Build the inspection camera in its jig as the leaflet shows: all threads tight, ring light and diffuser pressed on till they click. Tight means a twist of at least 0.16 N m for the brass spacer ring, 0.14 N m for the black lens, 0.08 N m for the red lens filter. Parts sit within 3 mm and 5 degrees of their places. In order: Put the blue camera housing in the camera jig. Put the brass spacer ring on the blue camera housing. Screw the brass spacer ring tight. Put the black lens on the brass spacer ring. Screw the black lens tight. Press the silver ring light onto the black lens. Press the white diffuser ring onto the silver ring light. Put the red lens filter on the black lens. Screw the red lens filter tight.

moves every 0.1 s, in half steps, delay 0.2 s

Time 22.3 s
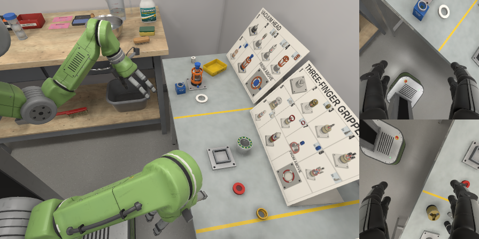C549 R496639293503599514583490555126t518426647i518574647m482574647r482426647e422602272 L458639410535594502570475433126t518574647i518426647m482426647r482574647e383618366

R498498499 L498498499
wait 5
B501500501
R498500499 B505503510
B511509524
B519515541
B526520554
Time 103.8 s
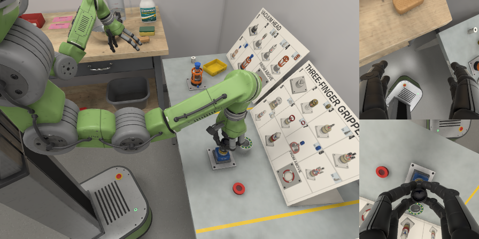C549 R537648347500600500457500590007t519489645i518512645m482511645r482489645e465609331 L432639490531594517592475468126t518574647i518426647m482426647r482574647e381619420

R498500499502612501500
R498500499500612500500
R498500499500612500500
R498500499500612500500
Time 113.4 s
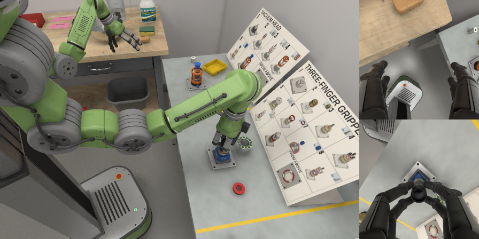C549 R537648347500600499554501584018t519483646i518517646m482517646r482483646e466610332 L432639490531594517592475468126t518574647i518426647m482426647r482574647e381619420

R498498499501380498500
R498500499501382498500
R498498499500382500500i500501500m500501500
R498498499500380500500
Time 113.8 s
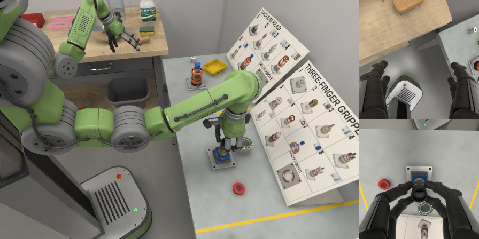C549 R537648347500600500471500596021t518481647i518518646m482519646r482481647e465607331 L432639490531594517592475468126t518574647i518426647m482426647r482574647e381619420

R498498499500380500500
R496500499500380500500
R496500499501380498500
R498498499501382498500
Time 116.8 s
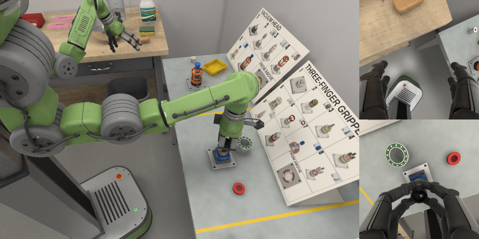C549 R537648347500600500470500405007t519488645i518512645m482512645r482489645e462596331 L432639490531594517592475468126t518574647i518426647m482426647r482574647e381619420

R498498499500620500500
R498498499500618500500
R498498499500618500500
R498498499500618500500
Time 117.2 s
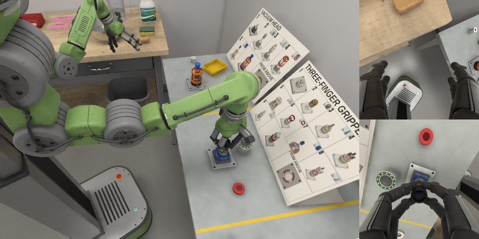C549 R537648347500600500408500461007t519488645i518512645m482512645r482489645e463600331 L432639490531594517592475468126t518574647i518426647m482426647r482574647e381619420

R498498499500620500500
R498498499500620500500
R498498499500620500500
R498498499500618500500
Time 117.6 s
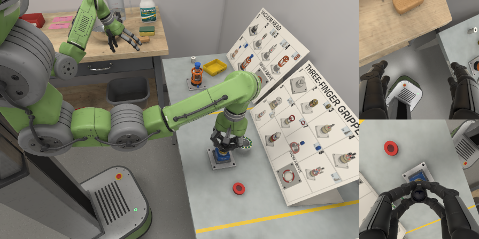C549 R537648347500600500411500545007t519488645i518512645m482512645r482489645e464605331 L432639490531594517592475468126t518574647i518426647m482426647r482574647e381619420

R498498499502618501500e506508500
R498498499502618501500
R498498499500620500500e504502501
R498498499500620500500e502498501
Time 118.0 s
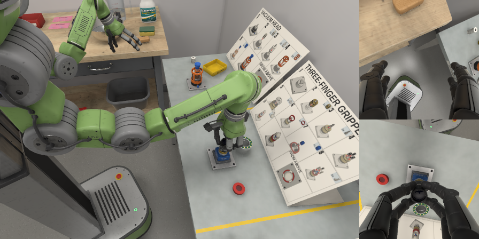C549 R537648347500600500476500597007t519488645i518512645m482512645r482489645e465608331 L432639490531594517592475468126t518574647i518426647m482426647r482574647e381619420

R498498499500620500500e502496501
R498498499500614500500
R498498499500596500500
R498498499500570500500
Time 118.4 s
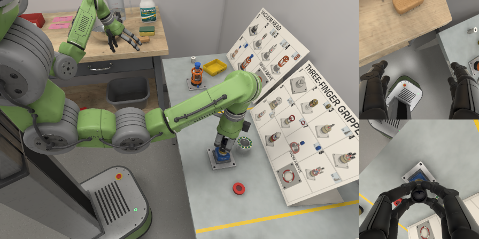C549 R537648347500600500558500581007t519488645i518511645m482512645r482489645e465608331 L432639490531594517592475468126t518574647i518426647m482426647r482574647e381619420

R498498499500538500500
Ri500488495m500487495r500513495
hold
hold
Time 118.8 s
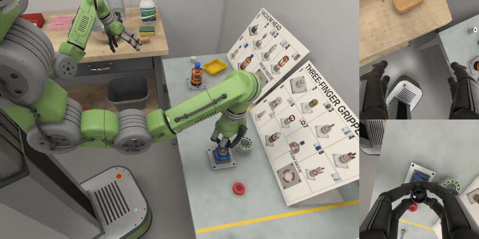C549 R537648347500600499584500555005t519489645i518510645m482512645r482489645e466610332 L432639490531594517592475468126t518574647i518426647m482426647r482574647e381619420

hold
hold
R496498499
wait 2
R496498499502506501500t499508497i500490495m500488495r500511495
R496498499502498501500t499501499i500498498m500496498r500503498
R496498499500496500500t499493501i500507501m500506501r500494501
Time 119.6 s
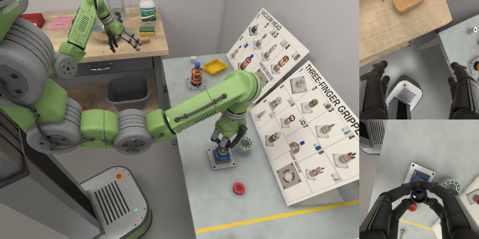C549 R537648347500600500583500556005t519489645i518510645m482511645r482489645e466610332 L432639490531594517592475468126t518574647i518426647m482426647r482574647e381619420

R498496499500494500500t499491501i500510501m500509501r500490501
R498496499500492500500t499490502i500511502m500509502r500489502
R498498499501492498500t500495501i500509502m500507501r500490501
Ri500503501m500502501r500497501e496482501
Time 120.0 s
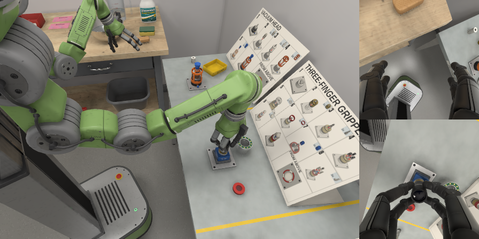C549 R537648347500600500579500561019t518482646i518517646m482517646r482484646e466610332 L432639490531594517592475468126t518574647i518426647m482426647r482574647e381619420

R498500499500498500500t500501500
R498498499i500498500m500499500r500502500
hold
hold
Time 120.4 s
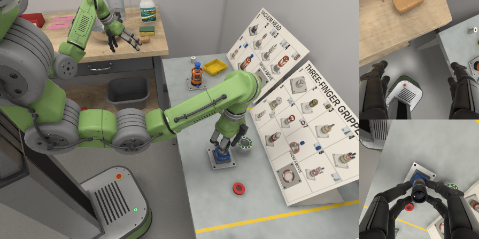C549 R537648347500600500577500564027t518479647i518522647m482521647r482478647e465609331 L432639490531594517592475468126t518574647i518426647m482426647r482574647e381619420

hold
R498490499t500495500i500505500m500505500r500495500
R498478499t500489500i500511500m500510500r500490500
R500462500502494494500t500484500i500516500m500516500r500485500
R502450501502486488500t500486500i500515500m500515500r500485500
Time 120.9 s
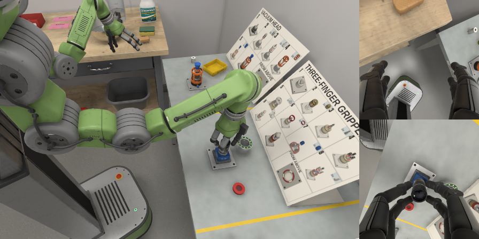C549 R537647347500600500577500564029t518477647i518522647m482522647r482478647e466609331 L432639490531594517592475468126t518574647i518426647m482426647r482574647e381619420

R513444506502468475500
R525448513502448465500
R543462523497434461500
R555480530491426463500
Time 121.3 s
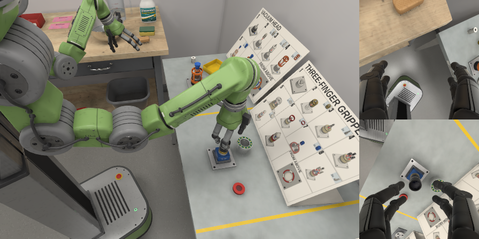C549 R541636349516599504560487579060t518462647i518538647m482538647r482462647e463608331 L432639490531594517592475468126t518574647i518426647m482426647r482574647e381619420

R548520525484424467500
R531556515483430471500
R511560506485446476500
R500542500489466482500
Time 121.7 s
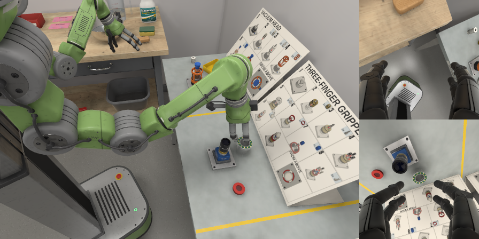C549 R550637354534594508514487598061t518461647i518539647m482539647r482461647e463612332 L432639490531594517592475468126t518574647i518426647m482426647r482574647e381619420

R496520499495484490500
R496506499499494496500
hold
hold
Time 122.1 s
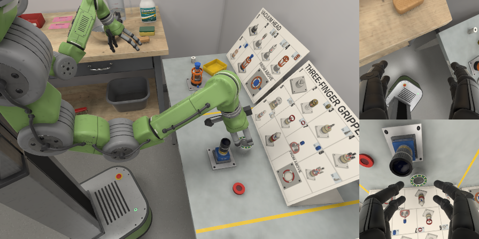C549 R551644355542590511491493599061t518461647i518539647m482539647r482461647e457618331 L432639490531594517592475468126t518574647i518426647m482426647r482574647e381619420

hold
hold
R499500497
R499500496
hold
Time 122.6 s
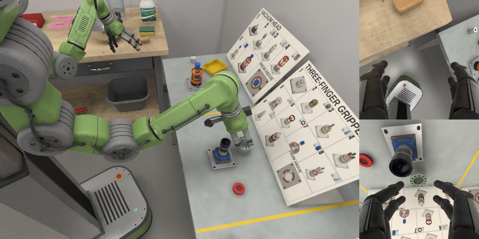C549 R551644355542590511490492599061t518461647i518539647m482539647r482461647e456618330 L432639490531594517592475468126t518574647i518426647m482426647r482574647e381619420

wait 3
R498498499
hold
hold
R502504501498500506500
R510512501495500515500
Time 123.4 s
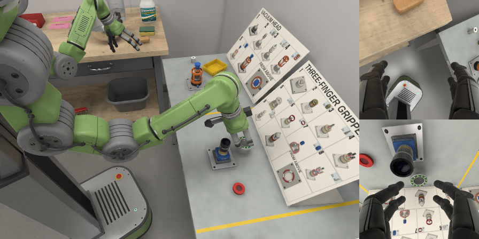C549 R552644354542590511491492599061t518461647i518539647m482539647r482461647e457618330 L432639490531594517592475468126t518574647i518426647m482426647r482574647e381619420

R520522505493500527500
R527530507491500537500
R532536507489500545500
R530538506489500545500
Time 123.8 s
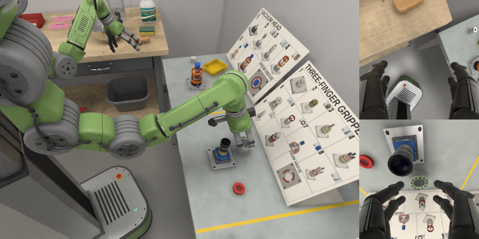C549 R553647355532594508491495599061t518461647i518539647m482539647r482461647e463615332 L432639490531594517592475468126t518574647i518426647m482426647r482574647e381619420

R518538504493500532500
R506538500496500518500
R499530497
R496518499
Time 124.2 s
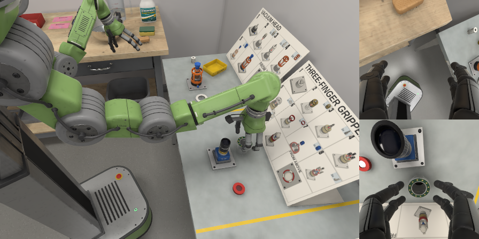C549 R559657356501600500492500600061t518461647i518539647m482539647r482461647e484602337 L432639490531594517592475468126t518574647i518426647m482426647r482574647e381619420

hold
hold
hold
R498500499
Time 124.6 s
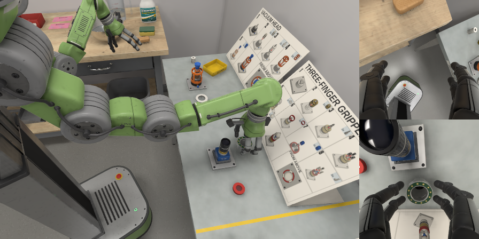C549 R559661356500600500492500600061t518461647i518539647m482539647r482461647e484603337 L432639490531594517592475468126t518574647i518426647m482426647r482574647e381619420

Rt500503500i500497500m500497500r500503500
Rt500509500i500492500m500492500r500508500
Rt500512500i500488500m500488500r500512500
Rt500512500i500488500m500488500r500512500
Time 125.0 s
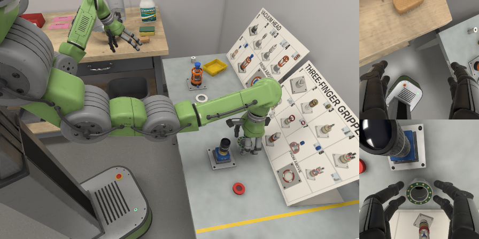C549 R559661356500600500492500600061t518462647i518539647m482539647r482461647e484603337 L432639490531594517592475468126t518574647i518426647m482426647r482574647e381619420

Rt500506500i500494500m500494500r500505500
Rt500502499i500498499m500497499r500502499
Rt500511497i500485496m500485496r500515496
Rt500520493i500473490m500472490r500527490
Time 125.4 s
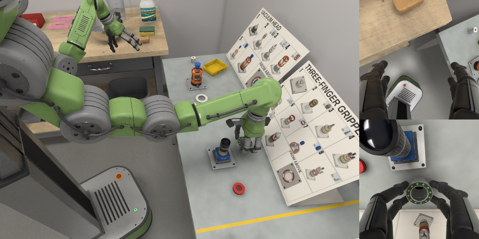C549 R559661356500600500492500600040t518473647i518529647m482530647r482471647e484603337 L432639490531594517592475468126t518574647i518426647m482426647r482574647e381619420

Rt500525490i500466486m500465486r500535486
hold
Rt500523491r500533487
hold
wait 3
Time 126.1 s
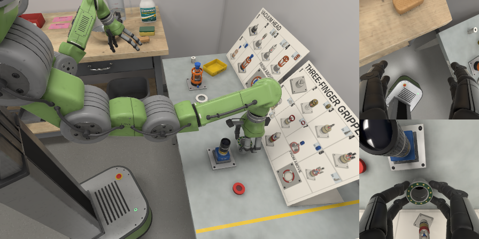C549 R559661356500600500492500600037t519475646i518528646m482529646r482472646e484603337 L432639490531594517592475468126t518574647i518426647m482426647r482574647e381619420

hold
R497496501
hold
R498498499
hold
R498496499e504508501 Le504508506
R498486499
R496472499
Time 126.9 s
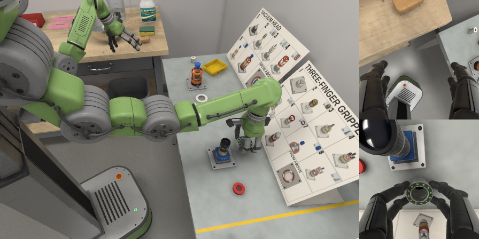C549 R559661356500600500492500600037t519475646i518528646m482529646r482472646e484603337 L432639490531594517592475468126t518574647i518426647m482426647r482574647e381619420

R494440498500498500500
R487414495500496500500
R478398490500494500500
R463400485499492502500
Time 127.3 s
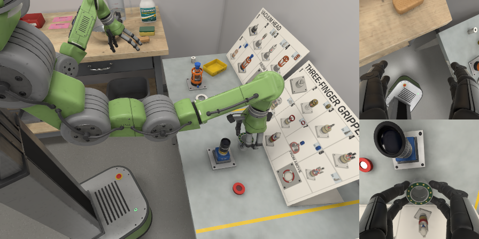C549 R558650356501600500491500600037t519475646i518528646m482529646r482472646e483601337 L432639490531594517592475468126t518574647i518426647m482426647r482574647e382620421

R448406478499492502500
R433422473499494502500
R422452469501494503500
R422482469501494503500
